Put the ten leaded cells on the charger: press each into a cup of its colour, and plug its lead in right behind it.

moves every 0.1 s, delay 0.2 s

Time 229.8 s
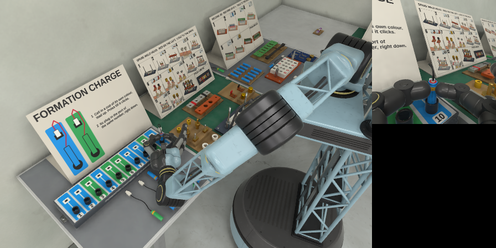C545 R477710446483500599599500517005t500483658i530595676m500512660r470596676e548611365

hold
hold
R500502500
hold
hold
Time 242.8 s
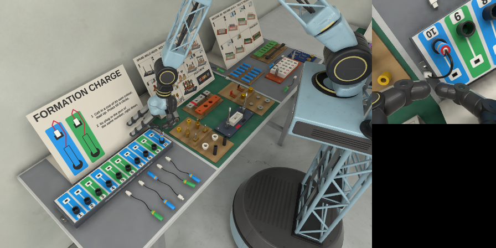C545 R474714461487599494405486473003t500484659i530621661m500510660r470625657e539545476

Rt500504500m500498500
Rt500504500
Rt500501499i500503497m500497499r500499501
Rt500502498i500499500m500494497r500494505
Rt500502498i500496503r500493506
Rt500503498i500495504m500494497r500493506
Rt500502498i500499500m500496497
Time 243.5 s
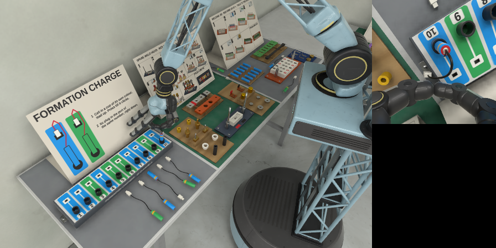C545 R474714461487599494405486473000t500488658i530618663m500507660r470622659e539545476

Rt500497499i500504497m500504499r500501499
Rt500491500i500510492m500511500r500506495
Rt500490500i500510492m500514500r500507494
Ri500505496
Rt500495500i500505496r500502498
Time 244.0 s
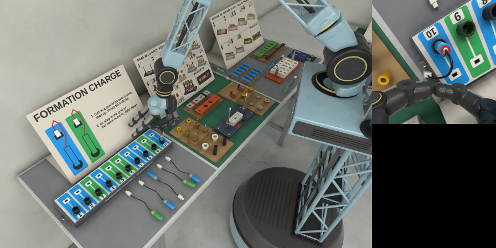C545 R474714461487599494405486473006t500483658i530617664m500513660r470621660e539545476

Ri500505496r500502498
Ri500505496
hold
Ri500502498
hold
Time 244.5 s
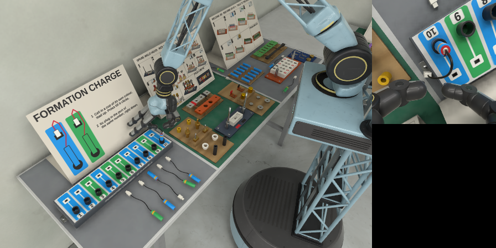C545 R474714461487599494405486473021t500477658i530622659m500521660r470623659e539545476

hold
Ri500503497
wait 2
R501500499501500500500
R501501497503501501500
R502502496505501501500
R503503495506501501500
R502503495506501501500
R501502495506501501500
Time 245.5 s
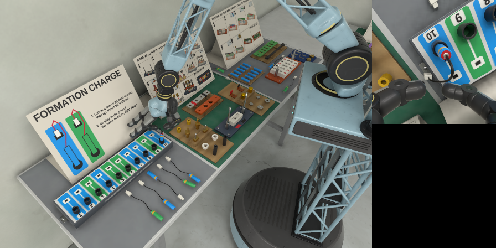C545 R475715460486599500405487473021t500477658i530622659m500521660r470623659e538544467

R502502496506501501500
R502501496506500501500
R501501497504500501500
R500500499503500500500
hold
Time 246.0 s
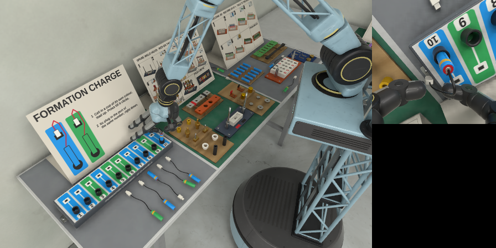C545 R476716458484598509405487473021t500477658i530622659m500521660r470623659e538544451

hold
hold
R500501500
R500502500
R500503501
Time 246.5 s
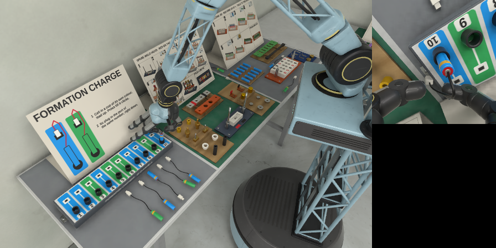C545 R476716458485598511404488473021t500477658i530622659m500521660r470623659e538545449

R500503502
R500502502
R499501501
hold
R500500500
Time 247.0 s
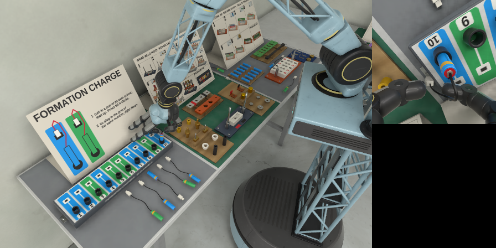C545 R475718459485598511404488473021t500477658i530622659m500521660r470623659e537546449

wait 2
Rt500502500i500502498m500499500r500502498
Rt500505500m500495500
hold
Rt500504500i500503497m500495500
Rt500503500m500495500
Rt500503500m500495500
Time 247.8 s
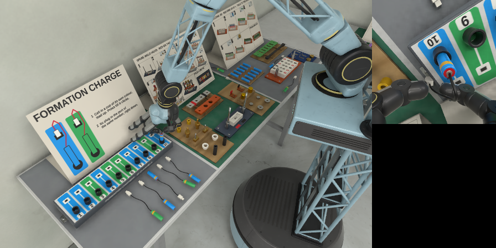C545 R475718459485598511404488473012t500481658i530621660m500517660r470622660e537546449

Rt500503500m500495500
Rt500504500m500495500
Rt500504500m500495500
Rt500504500m500495500
Rt500505499m500495500
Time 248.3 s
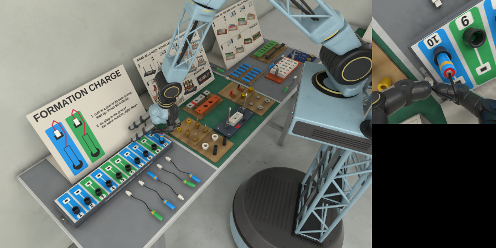C545 R475718459485598511404488473001t500485658i530621660m500510660r470622660e537546449

Rt500505499m500495500
Rt500505499m500495500
Rt500502498i500503497m500496498r500502498
Rt500505497i500499500m500493496r500499501
Ri500496503r500495504
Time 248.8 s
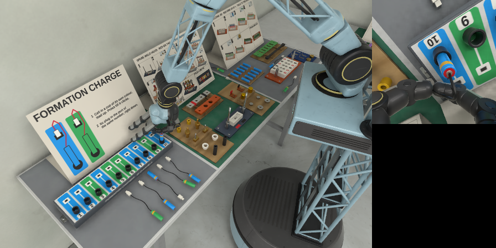C545 R475718459485598511404488473000t500487660i530621661m500507661r470622660e537546449

Ri500495504r500493505
Ri500497502r500493505
Ri500499501r500493505
Rr500492505
R500499500i500501499r500492505
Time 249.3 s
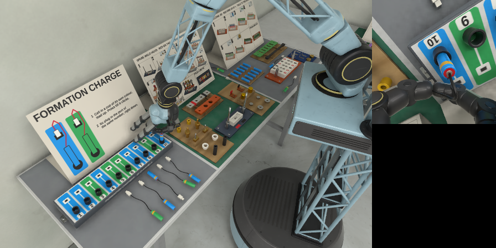C545 R475718459485598511404488473000t500487659i530610669m500507660r470612667e537546449

R500497500r500494504
R501494501r500494503
R501491502499500500500
R500489502498498498500
R499488502498497497500i500504497r500498501
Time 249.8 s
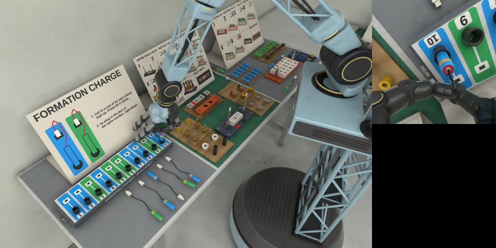C545 R476715459485598510404488473000t500487659i530607671m500507660r470602673e538544451

R498488501498495496500
R496488499497494496500
R492491499496492496500
R490494498496491495500
R488496496496489495500
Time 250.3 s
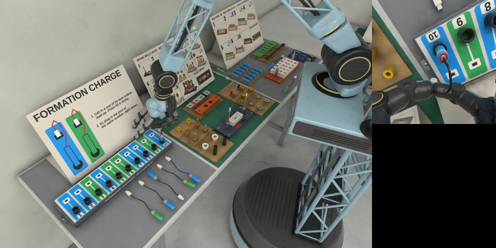C545 R474709459490599504407493464000t500487659i530606672m500507660r470600674e540542463

R487498494497488496500
R489499496498491497500
R493501497498494498500
hold
hold
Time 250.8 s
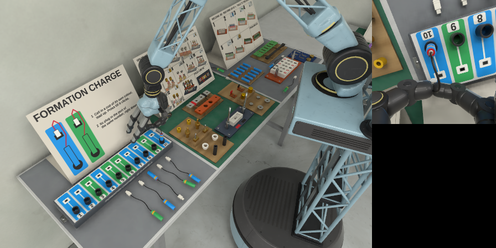C545 R468708457497600499414497448000t500487659i530606672m500507660r470600674e538546473

R500499499
hold
hold
hold
hold
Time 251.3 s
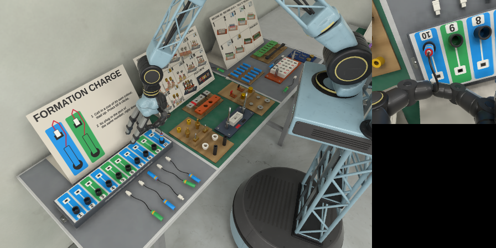C545 R468708457497600498415497448000t500487659i530606672m500507660r470600674e538546473

hold
R500500501500498500500
R499501501499497499500
R498501500499496498500
R498501500498495497500
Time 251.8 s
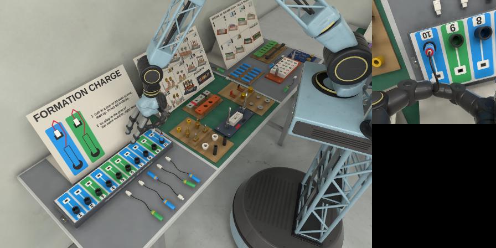C545 R468709457498600498416497446000t500487659i530606672m500507660r470600674e537547474

R498502499498494496500
R498503500498493496500
R497503500498493497500
R497502499498494497500
R497502501498494497500
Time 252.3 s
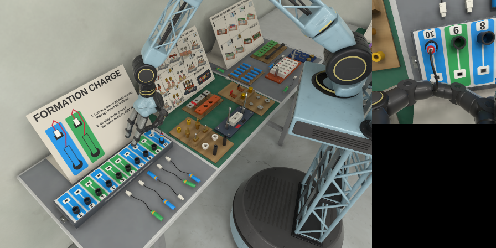C545 R467710456504600495422500437000t500487659i530606672m500507660r470600674e535552480

R498502501498494497500
R498502500499495498500
R499501500499497498500
hold
hold
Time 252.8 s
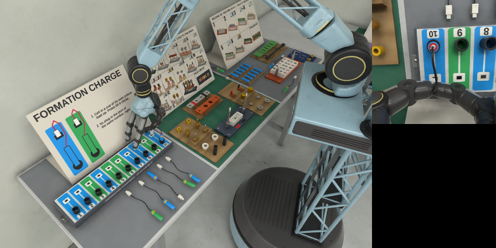C545 R466711456509599493429502430000t500487659i530606672m500507660r470600674e533556483

hold
hold
hold
R500500500
hold
R500501499
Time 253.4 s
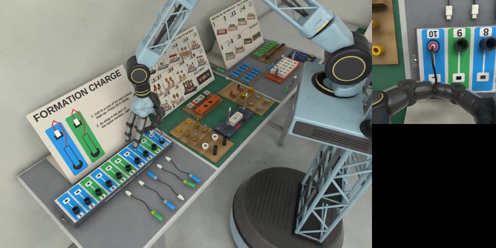C545 R466711456510599492429502430000t500487659i530606672m500507660r470600674e533556484

hold
R500501499
R500501500
R500502500
R500502500
R501502500
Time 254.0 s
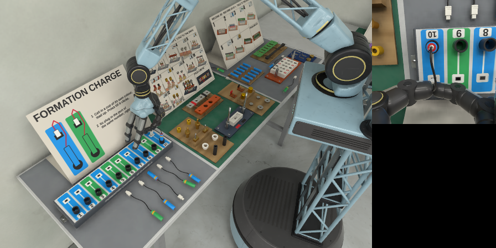C545 R466711456510599492429502430000t500487659i530606672m500507660r470600674e533556483

R501502500
R500502500
hold
hold
hold
